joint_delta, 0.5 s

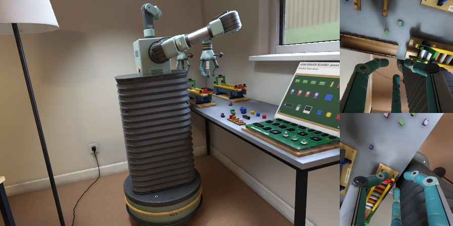R joints 110 37 -96 134 -106 100 64, 342 -130 948, 1 1 -100, -100 -1 -1, 40, tips 0 -28 146, 24 14 147, -24 14 146. L joints 98 78 -82 128 -123 125 -39, 340 370 949, 0 -1 -100, 68 -74 0, 40, tips 0 28 147, 24 -14 147, -24 -14 147. Torso joints 286. Base. Camera -253 -1479 1093, 23 94 -24, 96 -26 -10

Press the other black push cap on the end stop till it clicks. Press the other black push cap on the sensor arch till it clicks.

done
